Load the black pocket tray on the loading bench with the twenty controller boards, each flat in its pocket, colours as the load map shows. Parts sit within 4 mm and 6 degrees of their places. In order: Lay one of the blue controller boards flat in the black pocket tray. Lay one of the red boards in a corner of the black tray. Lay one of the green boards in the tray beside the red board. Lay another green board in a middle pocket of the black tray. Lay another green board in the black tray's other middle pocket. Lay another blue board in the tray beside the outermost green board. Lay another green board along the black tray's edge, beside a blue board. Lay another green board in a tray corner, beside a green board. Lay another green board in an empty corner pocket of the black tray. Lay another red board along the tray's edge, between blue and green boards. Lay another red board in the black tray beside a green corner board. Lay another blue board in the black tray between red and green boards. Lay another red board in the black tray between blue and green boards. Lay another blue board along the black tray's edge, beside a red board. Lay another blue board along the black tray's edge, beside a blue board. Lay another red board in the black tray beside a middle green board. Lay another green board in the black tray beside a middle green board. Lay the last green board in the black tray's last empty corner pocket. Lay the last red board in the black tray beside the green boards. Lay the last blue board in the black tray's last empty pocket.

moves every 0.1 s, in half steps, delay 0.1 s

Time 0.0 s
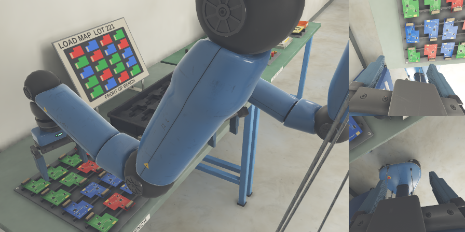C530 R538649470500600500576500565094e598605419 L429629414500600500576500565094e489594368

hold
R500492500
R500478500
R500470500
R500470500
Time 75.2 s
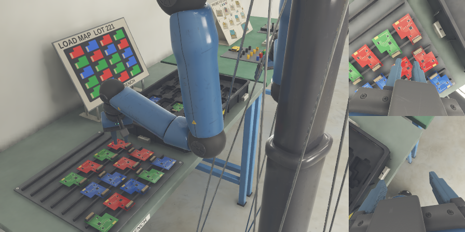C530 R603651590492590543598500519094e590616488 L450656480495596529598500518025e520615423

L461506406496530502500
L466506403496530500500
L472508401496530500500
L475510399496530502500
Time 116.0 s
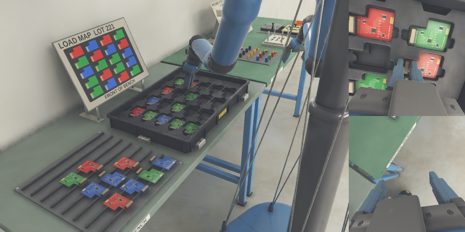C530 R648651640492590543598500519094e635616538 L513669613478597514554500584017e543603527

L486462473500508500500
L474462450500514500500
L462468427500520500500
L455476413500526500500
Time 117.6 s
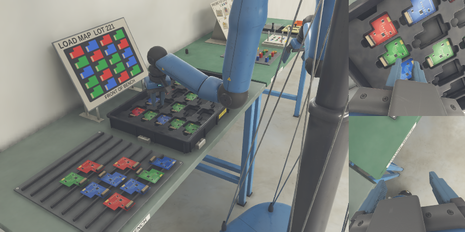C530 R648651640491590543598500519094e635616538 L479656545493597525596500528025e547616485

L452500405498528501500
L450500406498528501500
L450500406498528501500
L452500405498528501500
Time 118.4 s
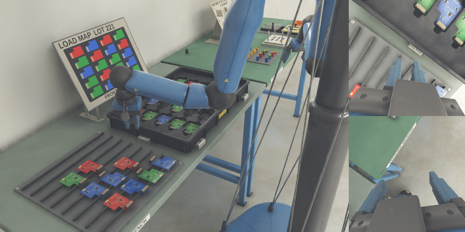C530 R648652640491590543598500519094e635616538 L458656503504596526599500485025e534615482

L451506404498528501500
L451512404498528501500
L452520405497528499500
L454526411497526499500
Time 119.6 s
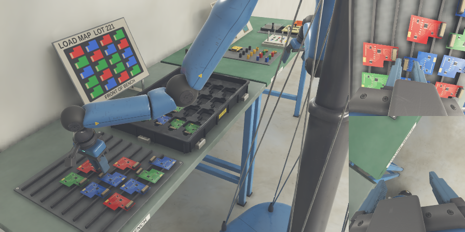C530 R648651640492590543598500519094e635616538 L438668461515596522583500445025e506603468

L498514501
L498526501
L500522500
L500512500
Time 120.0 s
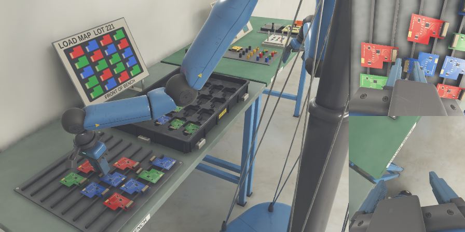C530 R648651640491590543598500519094e635616538 L438671461515597522584499445025e505602468

L500506500
hold
hold
L500500500501500502475
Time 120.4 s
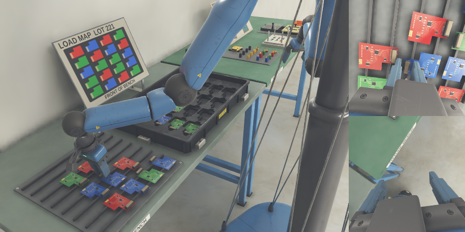C530 R648651640492590543598500519094e635616538 L437672461515597521584499445025e505602468

hold
hold
hold
hold
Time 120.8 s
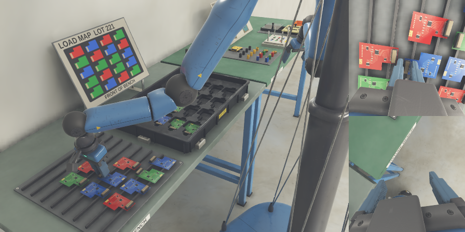C530 R648651640492590543598500519094e635616538 L437673461514597522584500445012e505602468

hold
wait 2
L500484500
L502466504
L510452518500494500500
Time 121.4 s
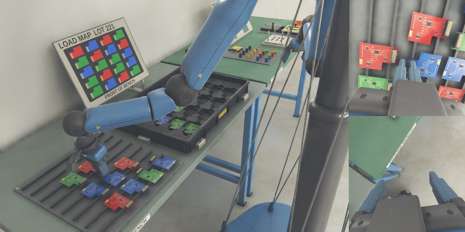C530 R648651640492590543598500519094e635616538 L437671461514597522584500445010e506603468

L519446538501486497500
L530450563501478497500
L539458583502472499500
L545470592504470498500
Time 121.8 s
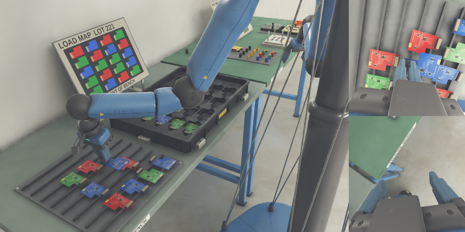C530 R648651639492590543598500519094e635616538 L441660469512597523589500454010e512607472

L544478594505468496500
L544486594503466497500
L544492596504466498500
L545496598504466500500
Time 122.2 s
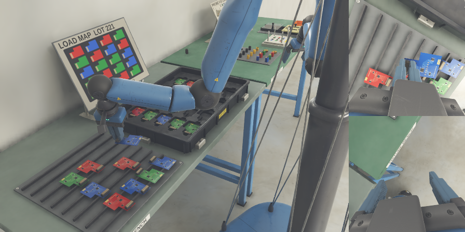C530 R648652640492590543598500519094e636616538 L450655489507596526597499477010e525612479

L544498596504466500500
L546500594504466498500
L546500594504466498500
L544500594504468500500
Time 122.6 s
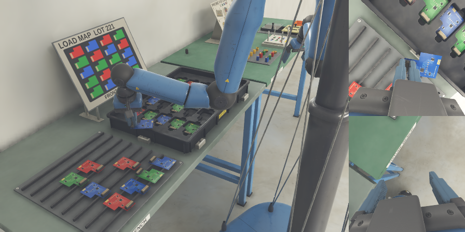C530 R648651640492590543598500519094e635616538 L460654511500596529600500503010e538615483

L544500594504468500500
L544500594504466500500
L544500594504466500500
L546500595504466500500
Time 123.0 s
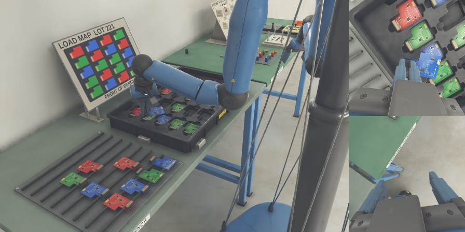C530 R648651640492590543598500519094e635616538 L470654531492595530596500528010e547616483

L546500594503466501500
L544500594503468501500
L544502594504468500500
L544504594504466500500
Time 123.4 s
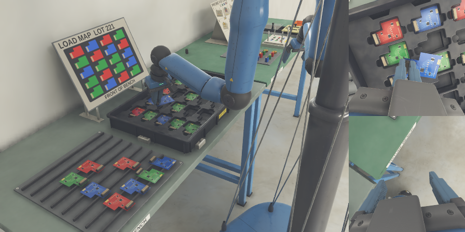C530 R648651640492590543598500519094e635616538 L480654552483594528586500551010e548616484

L545508592503466501500
L545514592503468501500
L544520590503470501500
L538524577503472501500
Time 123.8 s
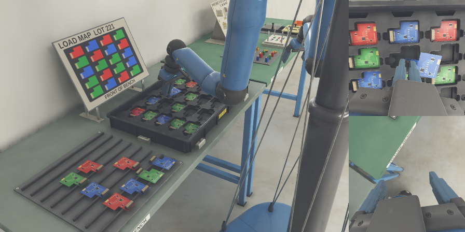C530 R648651640492590543598500519094e635616538 L490657573475594525570499572010e546616492

L531524561503478501500
L523522542502484499500
L514518527502490499500
L505510511
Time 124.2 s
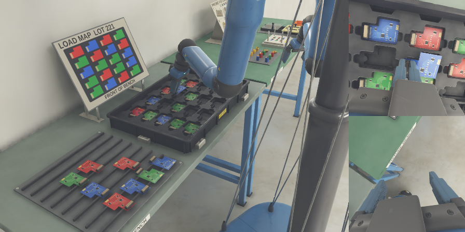C530 R648652640492590543598500519094e635616538 L497662587471593521556499583010e544614501

hold
hold
hold
L502508499
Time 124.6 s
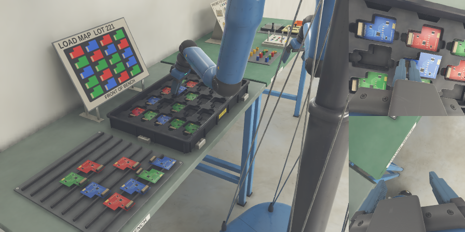C530 R648651640492590543598500519094e635616538 L497663589471593521555498584010e544614502

L502516499498498501500
L501514497
L501508497
L503508497
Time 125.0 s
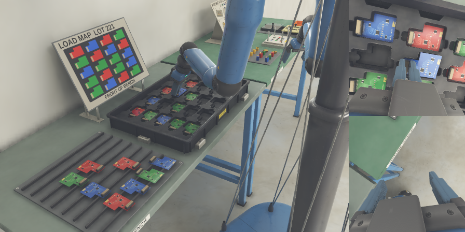C530 R648652640492590543598500519094e635616538 L497666588470593520554499584010e544614502

L504508498499500498500
L502510499492500491500
L498514501486500484510
L498510501488502488507
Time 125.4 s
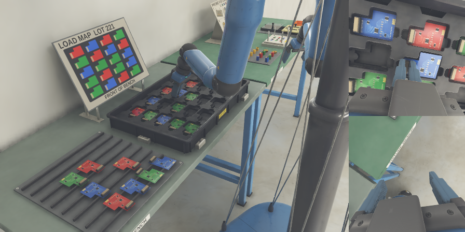C530 R648651640492590543598500519094e635616538 L498668588473595518554500584010e543613504

hold
L500498500
hold
hold
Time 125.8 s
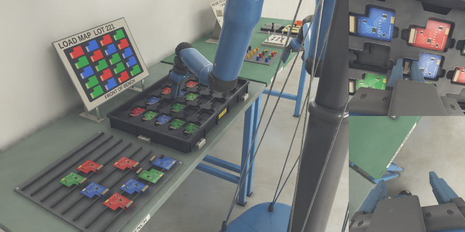C530 R648652640492590543598500519094e635616538 L498669588478597513554501584020e542612507

hold
L500500500
hold
hold
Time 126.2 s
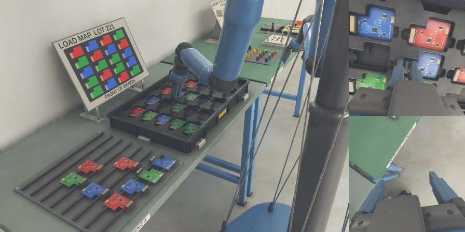C530 R648652640492590543598500519094e635616538 L498669588478597513554501584017e542612507

hold
L500484500
L498468496500498500508
L487460475500490500500
L471460449500482500500
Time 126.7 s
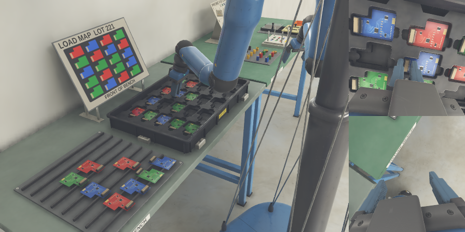C530 R648651640492590543598500519094e635616538 L498666588478597513554501584017e542612507

L457464427500472500500
L451474412500466500500
L447484405500464500500
L445488404500464500500
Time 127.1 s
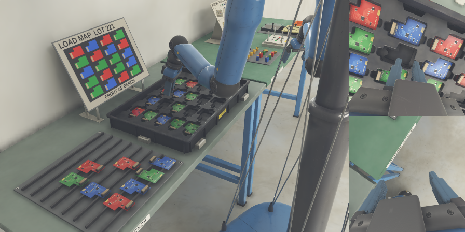C530 R648652640491590543598500519094e635616538 L489658573476597509537500593025e542614499

L445492404500464500500
L447496403498464501500
L447498403498464501500
L447500403498462501500
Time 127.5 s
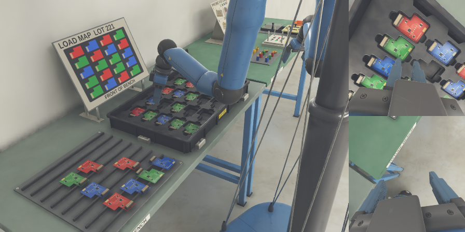C530 R648652640491590543598500519094e635616538 L477656552475597503510500600025e544616491

L447500403498462501500
L447500403498464501500
L447500403498464501500
L447500403500464500500
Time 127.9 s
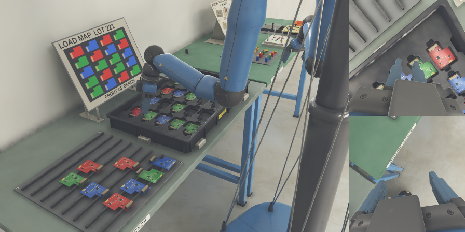C530 R648651640491590543598500519094e635616538 L466656530475597495482500598025e544616487

L447500403501462502500
L447500403499462503500
L448502403498464501500
L448502403498464501500
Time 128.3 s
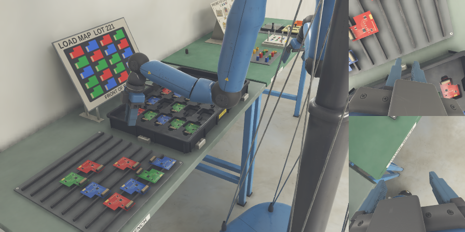C530 R648652640491590543598500519094e635616538 L454656509477597489455500589025e540616486

L447504403498464501500
L447510403498462501500
L449518404498464501500
L452526410498466501500
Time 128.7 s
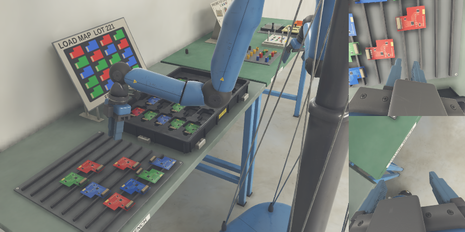C530 R648652640491590543598500519094e635616538 L443657487481597483432500573025e532614484

L457532423500470500500
L466536438500476500500
L478532459498484501500
L485524476499490503500
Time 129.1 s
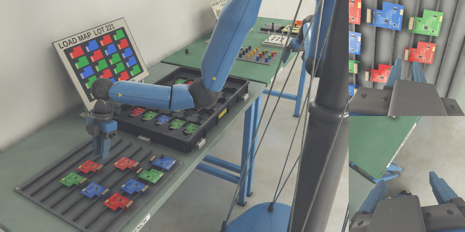C530 R648651640491590543598500519094e635616538 L434664470486597479417500556025e522611481

L493512490
hold
hold
hold
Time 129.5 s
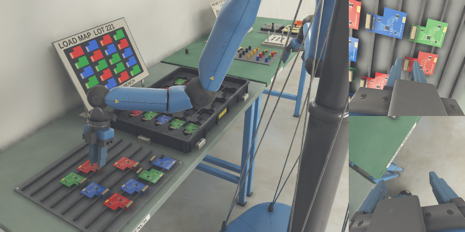C530 R648651640492590543598500519094e635616538 L433668466487597478414500552025e521611480

L498514501
L498526501
L500522500
L500512500
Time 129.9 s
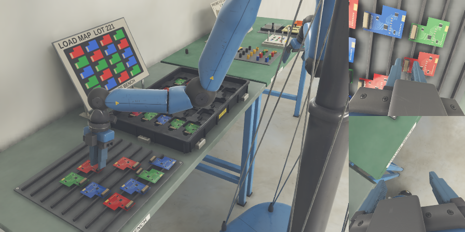C530 R648651640492590543598500519094e635616538 L432671467486597478414500552025e520611480

L502506499
hold
hold
L500500500500502500475
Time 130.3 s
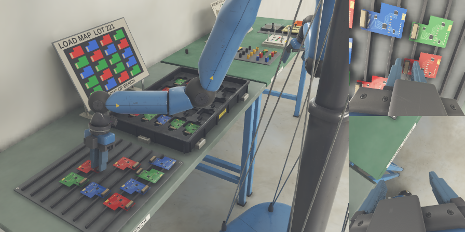C530 R648651640492590543598500519094e635616538 L433672466486597478415500552025e520611480

hold
hold
hold
L500498500
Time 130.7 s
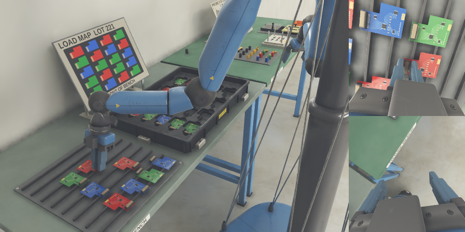C530 R648651640492590543598500519094e635616538 L433673467486597478415500553011e520611480

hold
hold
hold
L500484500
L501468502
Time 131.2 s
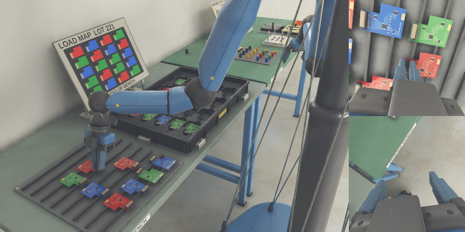C530 R648651640492590543598500519094e635616538 L433672467486597478415500553010e520611480

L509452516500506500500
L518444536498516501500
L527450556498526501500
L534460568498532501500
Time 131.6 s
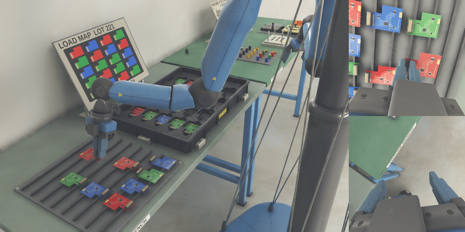C530 R648651639492590543598500519094e635616538 L435661472483596479420499560010e523612481

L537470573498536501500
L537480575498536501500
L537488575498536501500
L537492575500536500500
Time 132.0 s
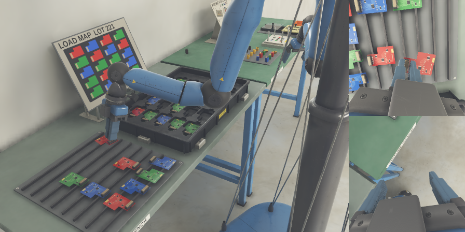C530 R648652640492590543598500519094e636616538 L443655488477596482439500579008e532614484

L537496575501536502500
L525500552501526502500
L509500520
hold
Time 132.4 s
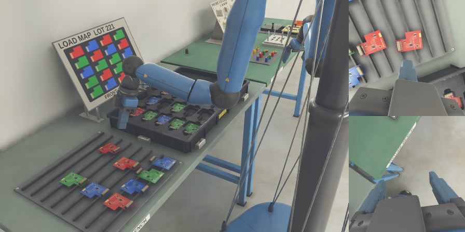C530 R648652640492590543598500519094e635616538 L449654502473595487457500590000e540616485

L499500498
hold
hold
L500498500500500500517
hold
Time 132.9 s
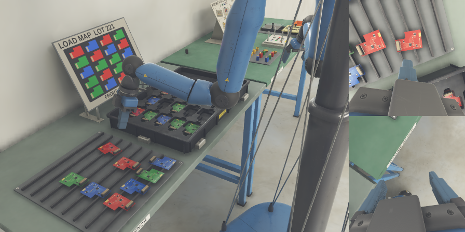C530 R648651640492590543598500519094e635616538 L449655502473595488457499590000e540616485

L500500500
hold
hold
hold
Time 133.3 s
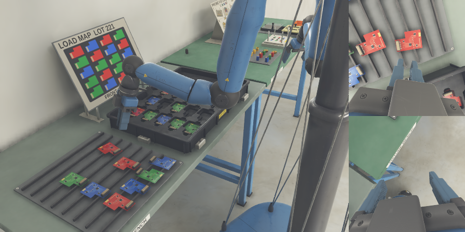C530 R648652640492590543598500519094e635616538 L449654502473595488457499590017e540616485

L502500499500494500508
L502500499501484497500
L501500497503476497500
L501500497503472497500
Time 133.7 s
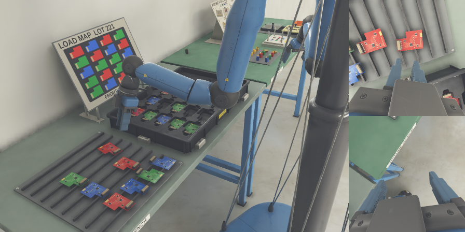C530 R648651640491590543598500519094e635616538 L450655501474596487452499588025e539615485

L493508484503472497500
L478520459503478497500
L473536449502484499500
L479548457502488499500
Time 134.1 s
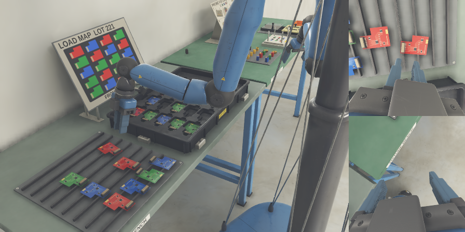C530 R648652640491590543598500519094e635616538 L447657497480597484436499577025e535615486

L485546472502492499500
L492534486500494500500
L498520495
L499508498
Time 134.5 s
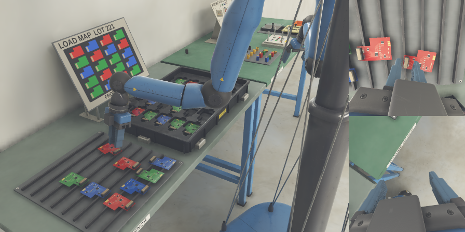C530 R648651639492590543598500519094e635616538 L444666490482597484430499572025e533614485

hold
hold
hold
hold
L500514500498500501500
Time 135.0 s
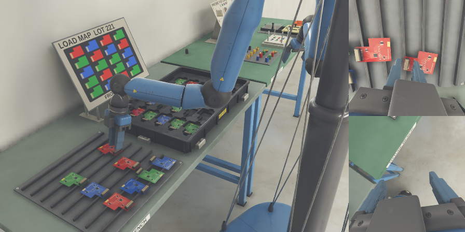C530 R648651640492590543598500519094e635616538 L444668490481597484430499571025e533614485

L500526500496498500500
L500522500
L498512501500500500500
L500508500
